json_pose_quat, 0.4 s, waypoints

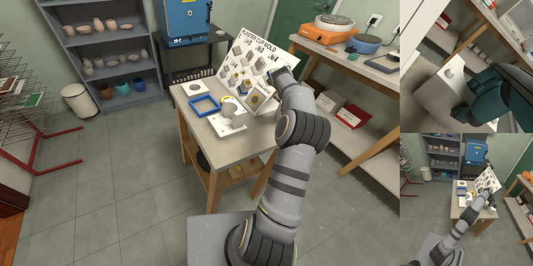R 550 -289 70, 0 0 -100, 5 -100 0, 19, tips 13 23 104, 17 54 105, 3 55 105. Base. Head -5 49. Camera 18 152 580, 65 -5 -76, -8 -100 0
{"arm": {"position": [0.550, -0.289, 0.070], "rotation": [0.000, -1.000, -0.025, 0.001], "gripper": 0.019, "thumb": [0.013, 0.023, 0.104], "index": [0.017, 0.054, 0.105], "middle": [0.003, 0.055, 0.105]}, "base": [0.000, 0.000, 0.000], "head": [-0.081, 0.860]}

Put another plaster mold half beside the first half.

{"arm": {"position": [0.549, -0.288, 0.116], "gripper": 0.004, "thumb": [0.015, 0.040, 0.099], "index": [0.017, 0.042, 0.102], "middle": [0.003, 0.047, 0.102]}, "head": [-0.083, 0.860]}
